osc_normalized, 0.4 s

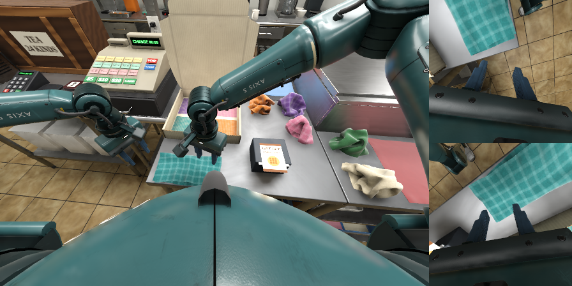R 356 25 93, 0 0 -100, 44 90 0, 44. L 363 251 94, -3 -7 -100, -81 59 -2, 48. Base. Head 0 52. Camera 105 0 492, 62 0 -79, 0 -100 0

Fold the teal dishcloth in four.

[-0.001, -0.216, 0.130, 0.006, -0.003, -0.281, 0.20, 0.004, -0.055, -0.064, 0.083, -0.055, -0.417, 0.13, 0.000, 0.000, 0.000, 0.000, 0.000]
